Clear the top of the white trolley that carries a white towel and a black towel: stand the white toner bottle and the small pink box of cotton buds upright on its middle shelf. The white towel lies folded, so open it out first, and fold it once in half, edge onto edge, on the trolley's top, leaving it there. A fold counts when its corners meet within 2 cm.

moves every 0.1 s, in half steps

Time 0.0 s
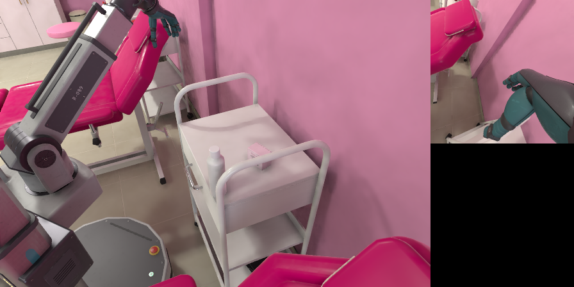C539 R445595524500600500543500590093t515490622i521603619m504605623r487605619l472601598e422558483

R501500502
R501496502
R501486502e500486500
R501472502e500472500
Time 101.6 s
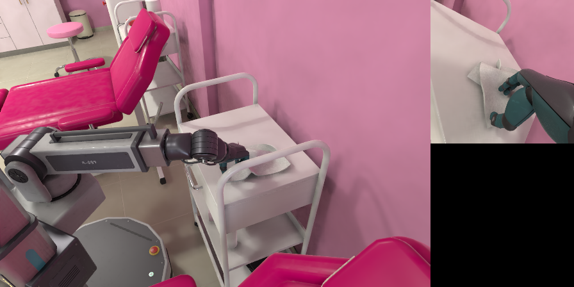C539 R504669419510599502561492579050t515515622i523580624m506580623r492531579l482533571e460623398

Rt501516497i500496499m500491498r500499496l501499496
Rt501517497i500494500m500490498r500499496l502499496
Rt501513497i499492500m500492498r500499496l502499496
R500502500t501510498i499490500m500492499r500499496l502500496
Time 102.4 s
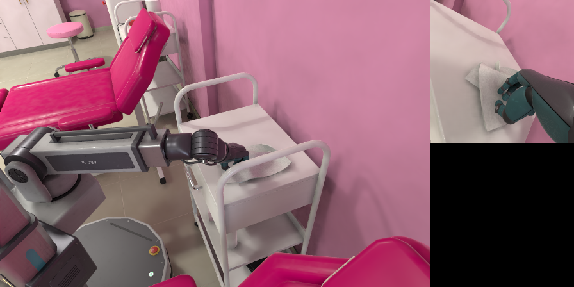C539 R504669419510599502561492579012t517540617i523571622m506563620r492529571l484530561e460623398

Rt498492505i501500501m501502503
Rt498494505i501500501m500501503l499502509
Ri500498500r500501502
Rt500504500i500496500m500495500
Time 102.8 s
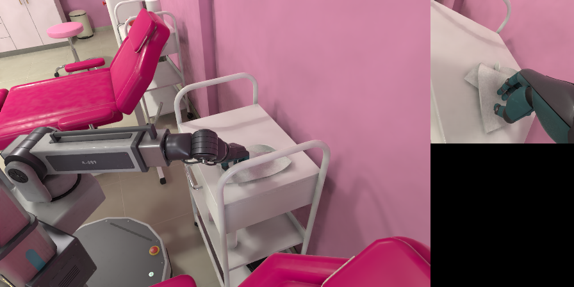C539 R504669418510599502561492579017t515534622i524568623m506564623r491532578l482532570e460623398

R501500502500500500500t500505500i500496500m500494500
Rt500505500i500496500m500494500
Rt500504500i500495500m500494500
Rt500504500i500494500m500494500
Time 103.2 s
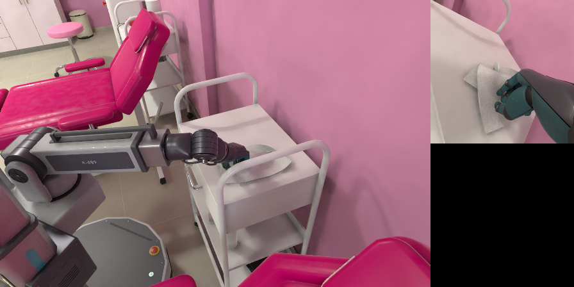C539 R504669419510599502561492579008t515539622i524566623m506557623r491532579l482532570e461623398

Rt500504500i500494499m500494500
Rt500504500i500494499m500494500
Rt500505500i500494499m500494500
Rt500505499i500496499
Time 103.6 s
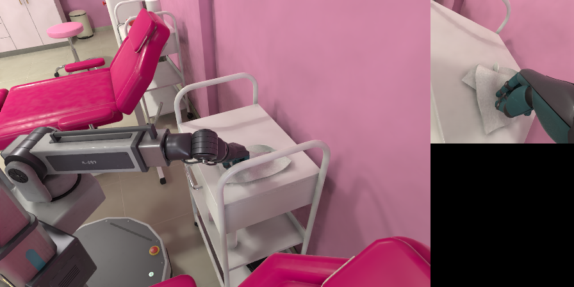C539 R504669419510599502561492579000t515542623i524561623m506551624r491532579l482532570e461623398

Rt500506499i500495499m500496499
Ri500495499
Ri500495499
Ri500495498
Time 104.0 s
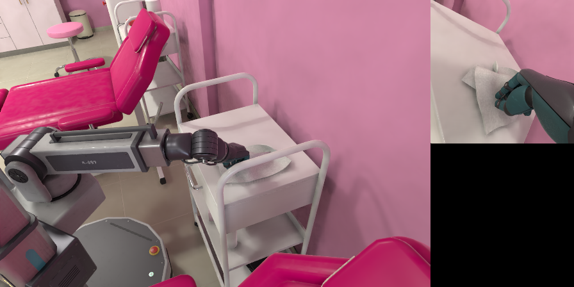C539 R504669418510599502561492579000t515542624i524556621m507551625r491532579l482532570e461623398

Ri500495498
R499498503t500501498i500499500m499502498
R499484503t500497498i499503501m499509499
R500474500t499492497i500506502m499512498
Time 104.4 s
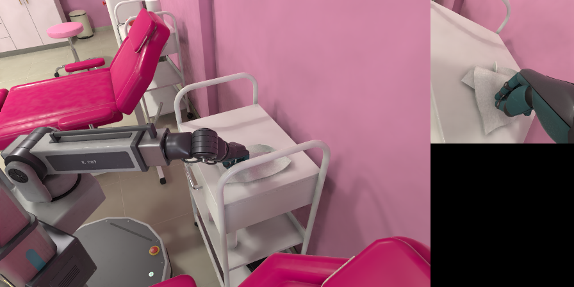C539 R504667419510599502561492579000t515542622i524554621m506553624r491532579l482532570e460622398

R497480495502504499500t499490499i500509502m500511498
R493490490504506495500t500489500i500511501m500509499
R492496488t500489501i499512501m500508500
R493498490502502499500t500489501i499511500m500509501
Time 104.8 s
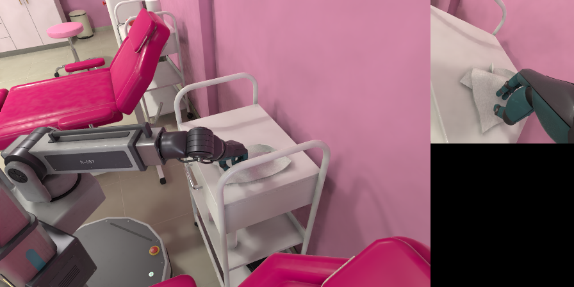C539 R503665416512599503563489577021t515530622i524566623m506567622r491532579l482532570e458621396

R497500495t500488501i500511500m500510501
R499502498t500488500i500511499m500511500
R501504502
R499504503
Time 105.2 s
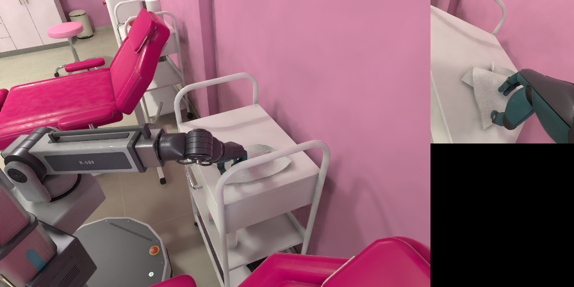C539 R503665416512599504564489576047t515517622i524579623m506579623r491532579l482532570e457621395

R499508503
R499512503
R501516502
R500516500
